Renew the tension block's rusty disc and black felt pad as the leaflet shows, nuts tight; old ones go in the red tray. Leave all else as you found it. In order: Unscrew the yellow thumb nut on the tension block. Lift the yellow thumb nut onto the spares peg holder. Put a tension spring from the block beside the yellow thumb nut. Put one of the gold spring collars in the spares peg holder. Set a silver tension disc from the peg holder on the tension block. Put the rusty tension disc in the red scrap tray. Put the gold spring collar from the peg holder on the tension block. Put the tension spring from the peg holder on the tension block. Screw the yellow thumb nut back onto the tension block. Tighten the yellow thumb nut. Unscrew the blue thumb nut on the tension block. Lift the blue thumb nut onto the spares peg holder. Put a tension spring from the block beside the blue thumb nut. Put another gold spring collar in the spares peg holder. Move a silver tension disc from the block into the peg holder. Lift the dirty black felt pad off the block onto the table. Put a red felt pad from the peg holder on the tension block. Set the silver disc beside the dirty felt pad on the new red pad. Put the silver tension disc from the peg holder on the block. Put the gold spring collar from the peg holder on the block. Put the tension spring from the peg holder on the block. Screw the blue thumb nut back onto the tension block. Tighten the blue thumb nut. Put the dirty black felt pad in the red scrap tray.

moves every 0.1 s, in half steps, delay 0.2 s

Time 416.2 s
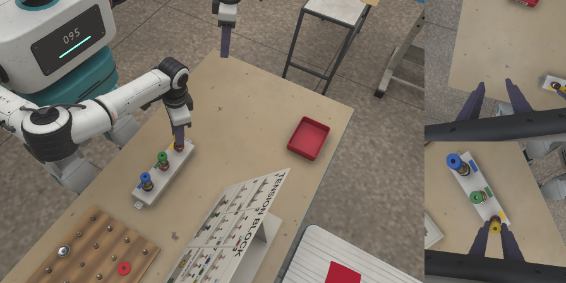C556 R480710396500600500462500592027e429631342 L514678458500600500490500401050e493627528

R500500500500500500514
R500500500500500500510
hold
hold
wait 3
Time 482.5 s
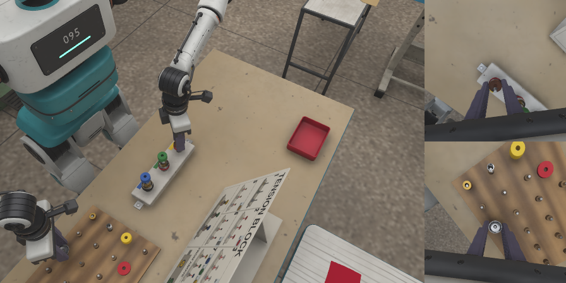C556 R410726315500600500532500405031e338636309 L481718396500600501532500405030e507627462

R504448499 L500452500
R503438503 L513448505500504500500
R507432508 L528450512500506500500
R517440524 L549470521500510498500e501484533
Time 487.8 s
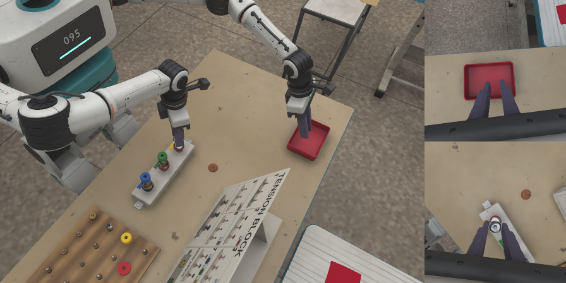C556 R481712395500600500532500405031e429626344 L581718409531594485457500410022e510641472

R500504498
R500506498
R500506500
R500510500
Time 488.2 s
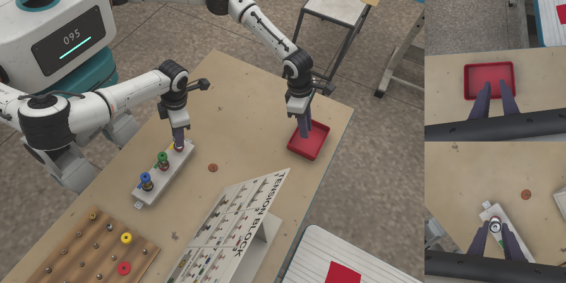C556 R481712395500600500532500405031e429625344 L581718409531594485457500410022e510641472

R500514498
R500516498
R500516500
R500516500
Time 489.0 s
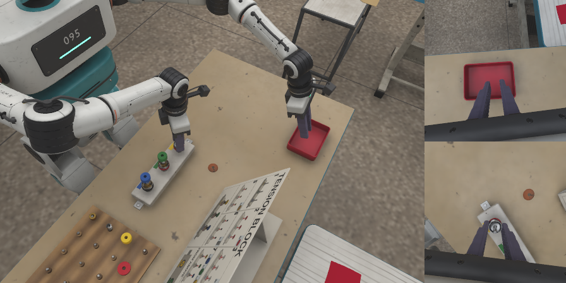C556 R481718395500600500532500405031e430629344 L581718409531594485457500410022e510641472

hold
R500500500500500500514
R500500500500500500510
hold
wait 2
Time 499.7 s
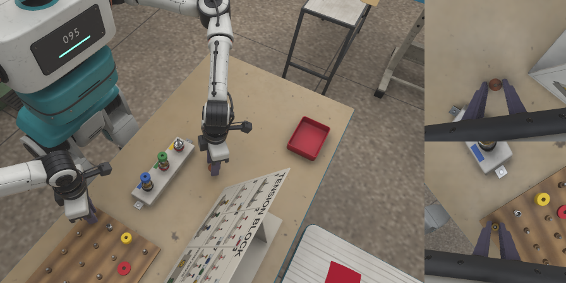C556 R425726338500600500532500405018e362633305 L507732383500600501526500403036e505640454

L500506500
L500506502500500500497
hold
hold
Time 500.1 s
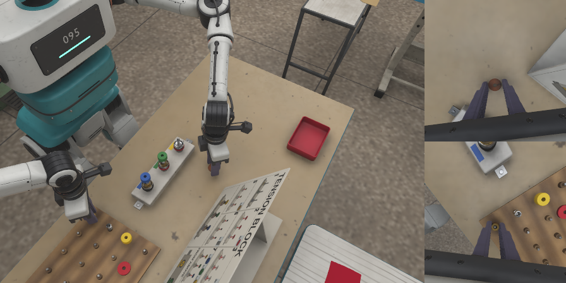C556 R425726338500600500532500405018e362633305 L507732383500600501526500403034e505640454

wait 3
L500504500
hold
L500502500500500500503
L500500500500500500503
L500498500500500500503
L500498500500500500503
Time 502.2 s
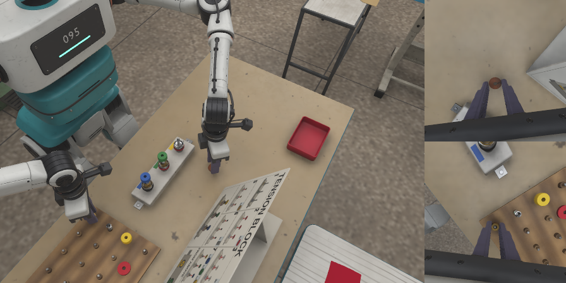C556 R425726339500600500532500405018e362632305 L507729383500600501526500403031e505638454

L500500500500500500497
hold
hold
L500504500
L500508502500500500505
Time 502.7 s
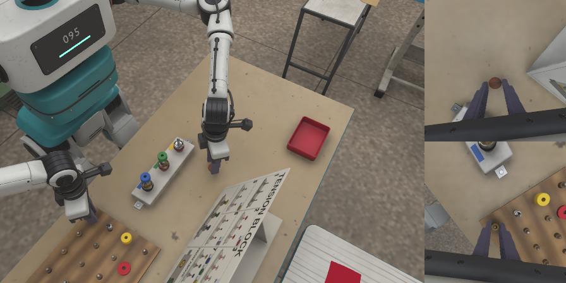C556 R425726338500600500532500405018e362632305 L507729383500600501526500403034e505638454

L500510502
L502508500
L502508500
L500508500
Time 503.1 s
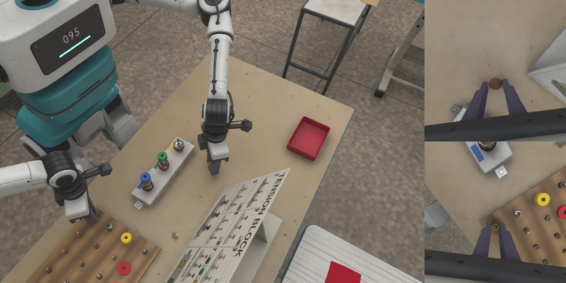C556 R425726338500600500532500405018e362632305 L507730383500600501526500403036e505639454

L500506500
L500504498
hold
hold
hold
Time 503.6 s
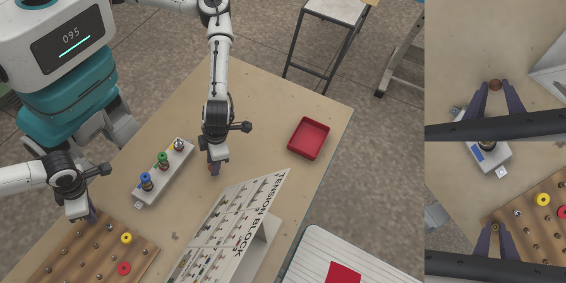C556 R425726339500600500532500405018e362632305 L507732383500600501526500403036e505640454

L500506500500500500494
hold
hold
L500506500500500500504
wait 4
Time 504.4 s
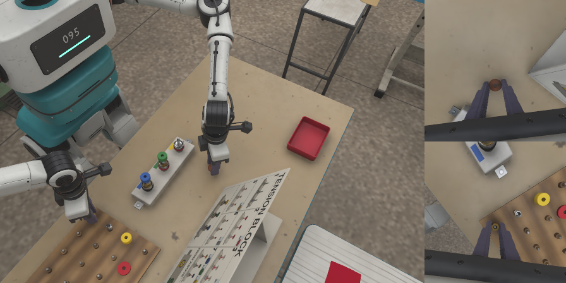C556 R425726338500600500532500405018e362632305 L507732383500600501526500403030e505640454

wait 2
L500504500
L500502502
hold
L500500502
L500498502
L500496500
hold
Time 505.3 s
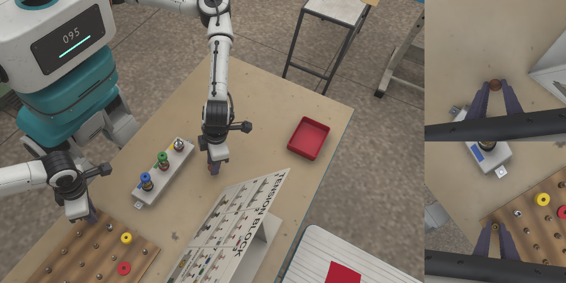C556 R425726338500600500532500405018e362632305 L507732383500600501526501403030e505640454

L500496498
L500496500
L500494500
hold
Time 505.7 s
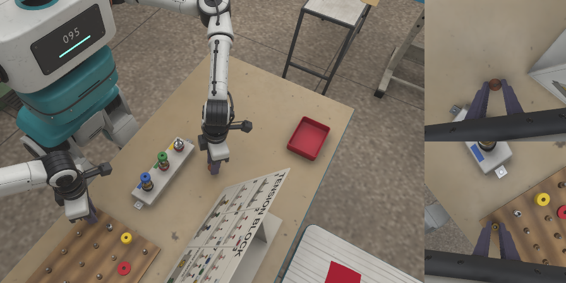C556 R425726338500600500532500405018e362632305 L507731383500600501526500403030e505639454

L500498500
L500498500
hold
hold
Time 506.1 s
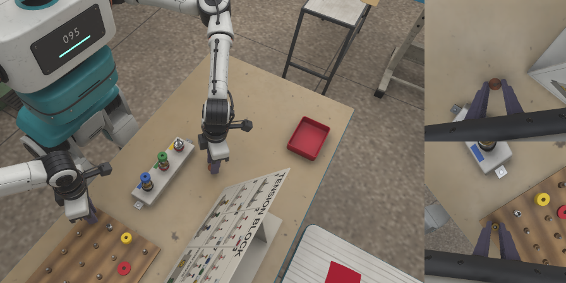C556 R425726338500600500532500405018e362632305 L507730383500600501526500403030e505639454

hold
L500502500500500500505
hold
hold
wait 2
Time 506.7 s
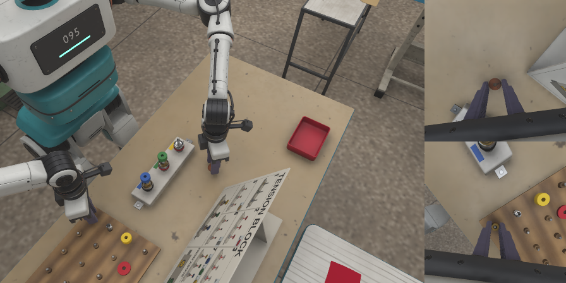C556 R425726338500600500532500405018e362632305 L507730383500600501526500403035e505639454

L500504500
L500508500
L500508500
L500506500
L500506500
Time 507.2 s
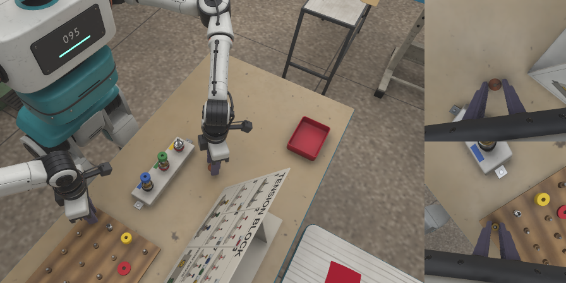C556 R425726338500600500532500405018e362632305 L507731383500600501526501403035e505640454

L500506500
hold
L500506500
hold
hold
hold
L500506500500500500493
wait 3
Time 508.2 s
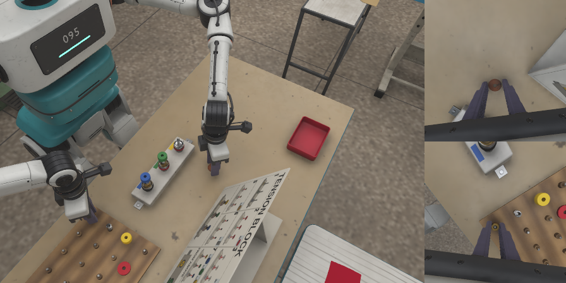C556 R425726339500600500532500405018e362632305 L507732383500600501526500403035e505640454

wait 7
L500504500
L500502500
L500500502
hold
L502498502
L502496500
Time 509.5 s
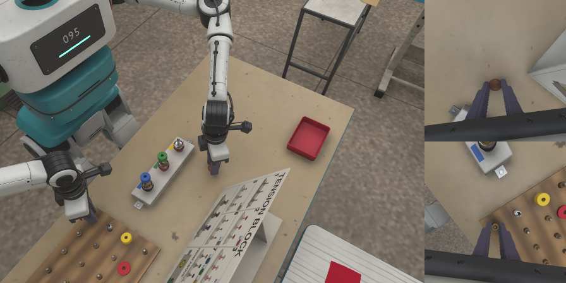C556 R425726338500600500532500405018e362632305 L507731383500600501526500403028e505640454

L500496498
L498496498
L498496500
L500496500
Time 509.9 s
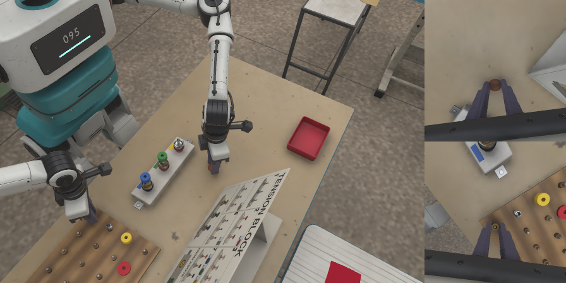C556 R425726338500600500532500405018e362632305 L507731383500600501526500403028e505640454

L500496500
hold
hold
hold
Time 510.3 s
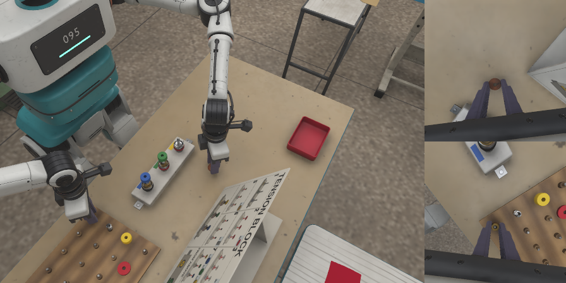C556 R425726338500600500532500405018e362632305 L507730383500600501526500403028e505639454

L500500500500512500510
L500500500500524500500
L500502500500528500500
L500504500500530500500
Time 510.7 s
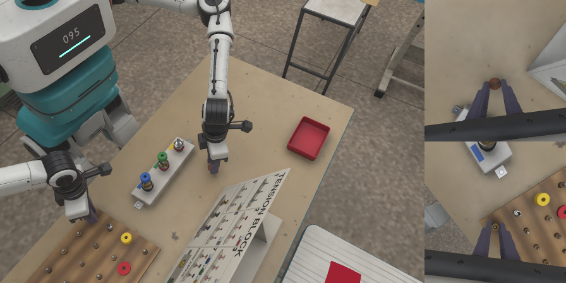C556 R425726338500600500532500405018e362632305 L507730383500600501520500402028e505639454

Re498500500 L500506498500528500500e498498498
L500506498500522500500
L500504500500514500500
L502504500500508500500
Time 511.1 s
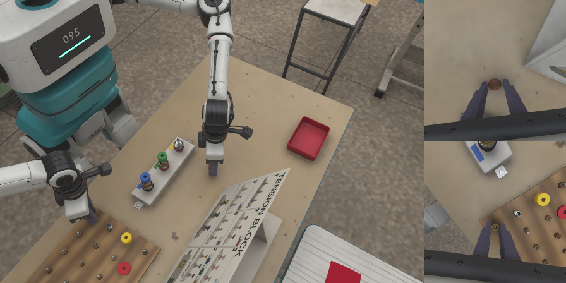C556 R425726338500600500532500405018e362632305 L507731383501600500499500400038e505640454

L502504500
hold
hold
L500502502500500500494
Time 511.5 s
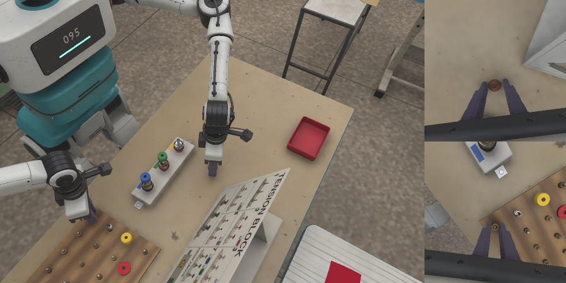C556 R425726338500600500532500405018e362632305 L507732383501600500493500400038e505640454

hold
hold
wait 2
L499502504
L498502508
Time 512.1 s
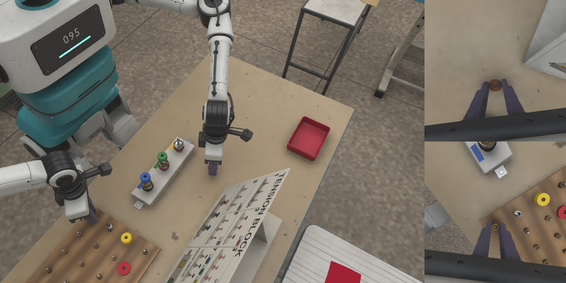C556 R425726338500600500532500405018e362632305 L507732383501600500493500400032e505640454

L499502516
L501502523
R500500500 L502500527
L501500531
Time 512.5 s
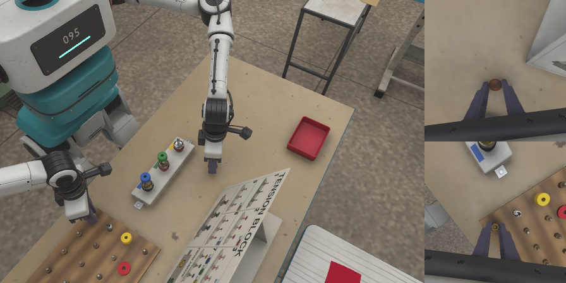C556 R425726338500600500532500405018e362632305 L507732385501600500493500400032e506640456

L502500539
L502500546
L503500550
L503502552e506490546
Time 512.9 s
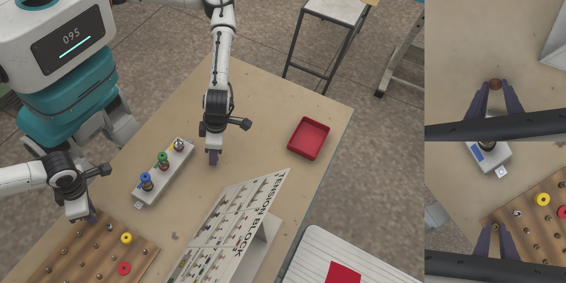C556 R425726338500600500532500405018e362632305 L508732393501600500493500400032e508639463

Re502500500 L502500554e506488548
L504500558e504494548
Re504496501 L504502554e502494548
L502504554
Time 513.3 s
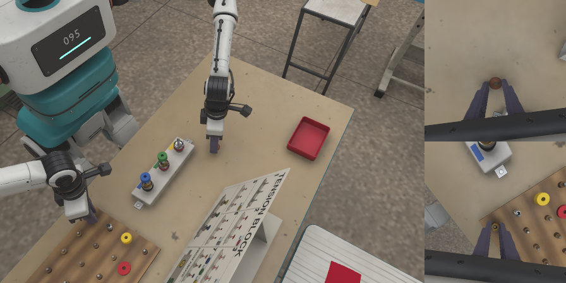C556 R425726338500600500532500405018e362633306 L508731405501600500493500400032e510637474

L501502551
L501500551
L502500554
L503500552
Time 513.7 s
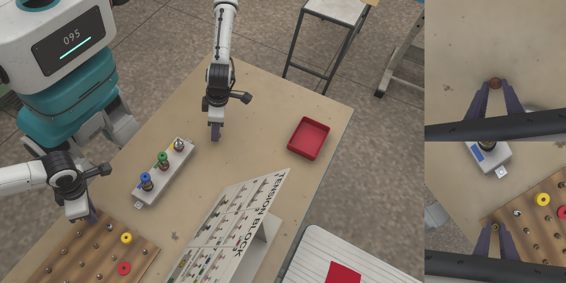C556 R425726338500600500532500405018e362632306 L509732416501600500493500400032e510636485

L503502552
L502502554
L504502554e487496548
L505502552e486496544
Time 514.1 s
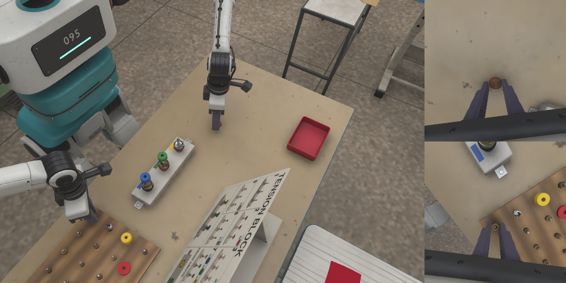C556 R425726338500600500532500405018e362632306 L510731428501600500493500400032e509636497

L504502554e483498548
L504502554
L504502554
L503500552
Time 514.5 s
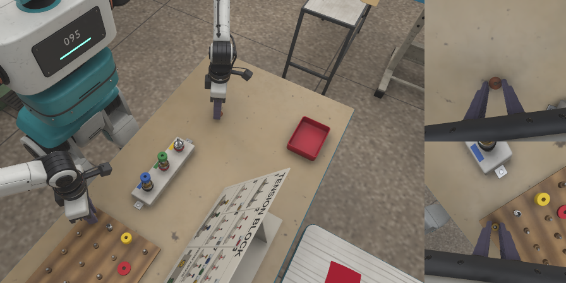C556 R424726338500600500532500405018e362633306 L511732439501600500493500400032e505636508

L501500551
L501498551
L503500552
L503502552
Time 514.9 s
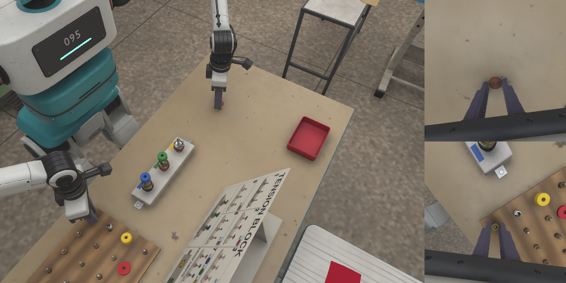C556 R425726338500600500532500405018e362633306 L511731451501600500493500400032e500637519

L503502552e471502541
L503502552
L503500552
L502500554
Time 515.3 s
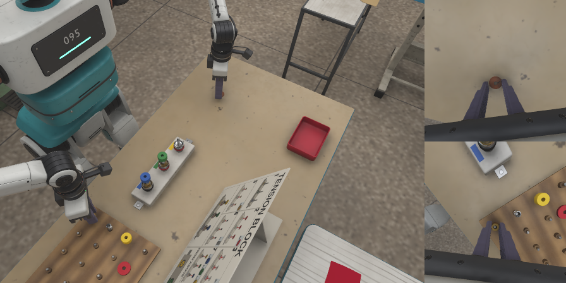C556 R425726338500600500532500405018e362632306 L512731462501600500493500400032e493639530

L502500554
L503500552
L503500550
L505502552
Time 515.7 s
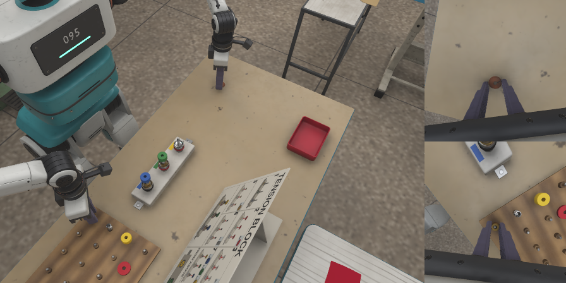C556 R425726338500600500532500405018e362632305 L513732474501600500493500400032e485641539

L504502554
L502502554
L503502552e460516524
L503502552502496500500e461518520
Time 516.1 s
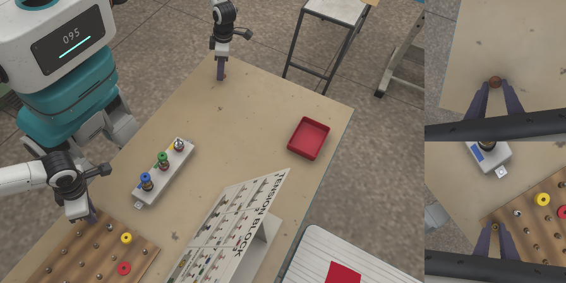C556 R425726338500600500532500405018e362632305 L514732486501600500493500400032e476643546

L502502546502486500500
L503502533500476500500
L500502527500470500500
L499502522502466500500
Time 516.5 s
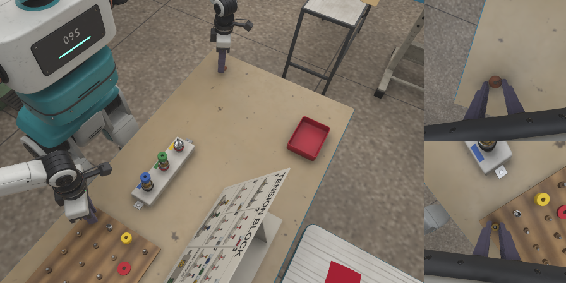C556 R425726338500600500532500405018e362632306 L515732496501600500500500400032e467646551

L495502521502466500500
L494502519500466500500
L494502519500466500500
L492502519500468500500
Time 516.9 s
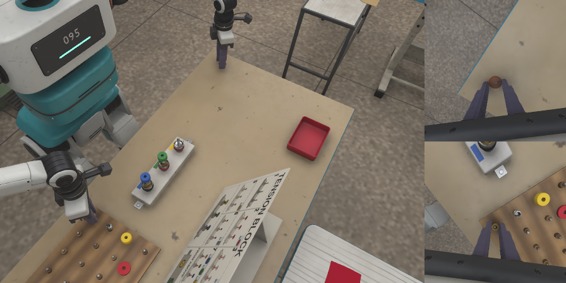C556 R425726338500600500532500405018e362632306 L514732501500600501525500403032e463647553

L490502518500468500500e478510507
L488504518500468500500e478512505
L488502518502466502500e480508506
L486502517502466502500
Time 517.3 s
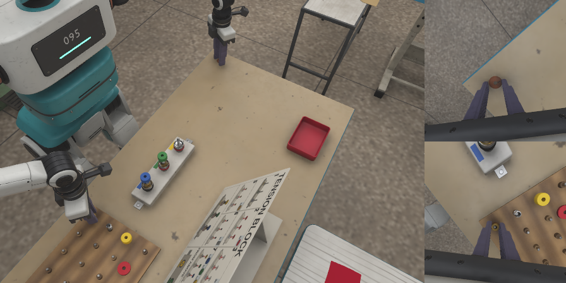C556 R425726338500600500532500405018e362632306 L513732504501600500549500413031e459648554

L488502516500468500500
L488502516500470500500
L487502512500472500500
L486504509500474500500
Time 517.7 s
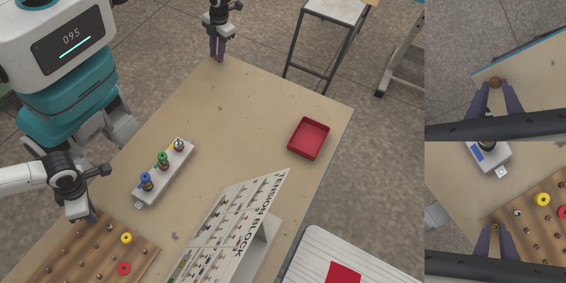C556 R425726338500600500532500405018e362632305 L510732508500600500569500428032e454650556

L486504509500478502500
L484502509502482502500e485508503
L484502507502486502500
L486502507500488500500
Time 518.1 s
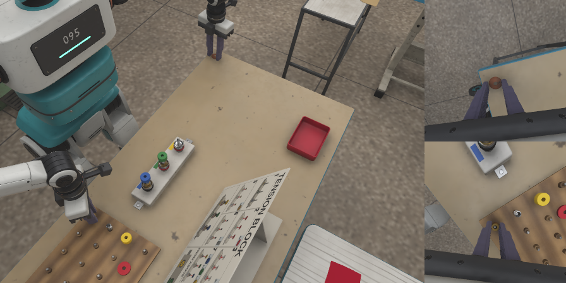C556 R425726338500600500532500405018e362632306 L508732510500600500581500442032e450650557

L490502506500492500500
L495502505500494500500
L498502502
hold
